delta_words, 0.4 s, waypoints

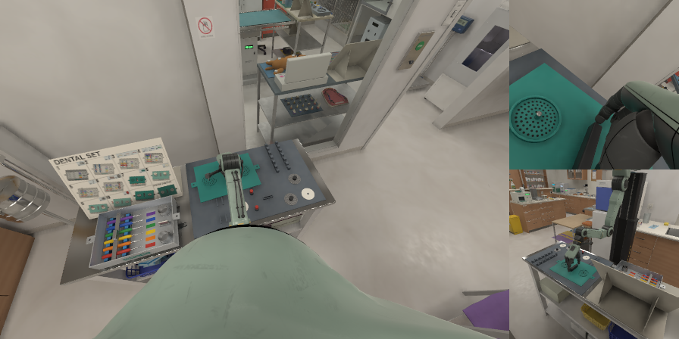R -148 795 535, 0 100 0, -32 0 95, 62, tips 19 0 148, 19 111 150, 8 52 89, -14 48 80. Base. Camera 1699, 0 82 57, 100 0 0

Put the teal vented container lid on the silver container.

R down 6 tipaway 0 close 4t500505500i500497500m500500500r500500499
